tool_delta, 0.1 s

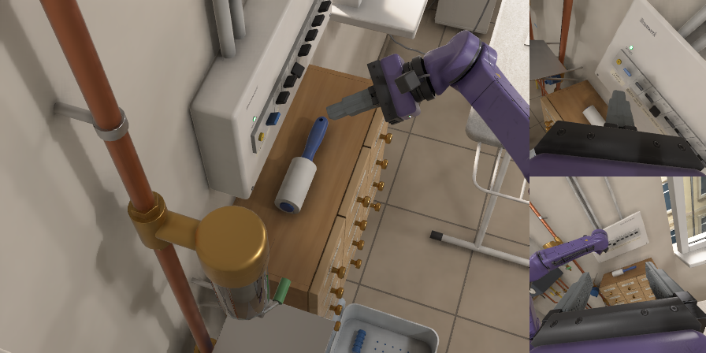R 557 841 675, -96 7 26, 27 25 93, 94. L 59 899 668, -91 41 -8, -25 -38 89, 0. Camera 2233, -5 85 52, 100 6 0

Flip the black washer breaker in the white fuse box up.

R500500500 L483518502483505517500
